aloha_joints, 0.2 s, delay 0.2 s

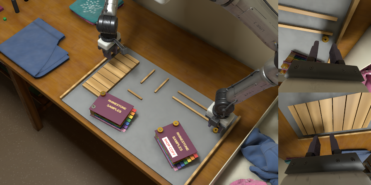R joints -44 13 -25 107 -10 -62 118, 34 -159 928, 0 0 -100, 100 6 0, 30. L joints -31 54 -49 91 8 -31 61, 9 397 881, 0 -1 -100, -1 100 -1, 34. Torso joints 704. Base. Camera 799 666 2185, -44 -38 -81, -65 76 0
[-0.541, 0.942, -0.853, 1.593, 0.131, -0.548, 1.072, 0.36, -0.773, 0.231, -0.442, 1.869, -0.175, -1.088, 2.066, 0.32, 0.704, 0.000, 0.000, 0.000]

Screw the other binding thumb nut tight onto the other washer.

[-0.516, 0.911, -0.866, 1.533, 0.139, -0.522, 1.052, 0.36, -0.772, 0.231, -0.442, 1.869, -0.175, -1.089, 2.066, 0.32, 0.704, 0.000, 0.000, 0.000]
